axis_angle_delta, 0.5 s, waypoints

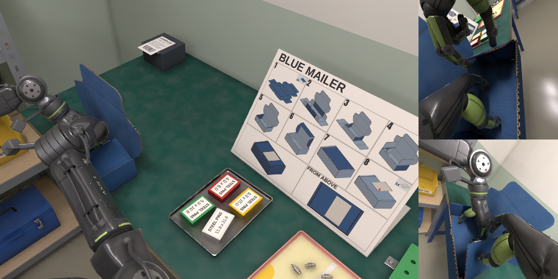R 512 -56 909, 23 12 -97, 84 48 26, 56, tips 14 11 124, 24 82 125, 6 82 125, -10 40 66, -21 39 59. L 558 12 817, 1 0 -100, -23 97 -1, 72, tips 16 -4 124, 24 -90 125, 7 -91 125, -10 -40 66, -21 -39 59. Base. Camera 106 -575 1506, 65 32 -69, 44 -90 0

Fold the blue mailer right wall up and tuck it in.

right position: -2.6 -7.9 2.4; rotation: 0.10 0.07 -0.99 3.3; gripper: 5.3; thumb: 0.3 0.3 0.0; index: 0.0 0.0 0.0; middle: 0.0 0.0 0.0; ring: 0.0 0.0 0.0; little: 0.0 0.0 0.0
left position: -0.3 0.2 -2.2; rotation: 0.47 0.87 -0.13 1.1; gripper: 7.3; thumb: -0.1 -0.6 0.1; index: 0.0 0.0 0.0; middle: -0.1 -1.4 0.1; ring: 0.0 0.0 0.0; little: 0.1 0.0 -0.1
base: 0.0 0.0 0.0
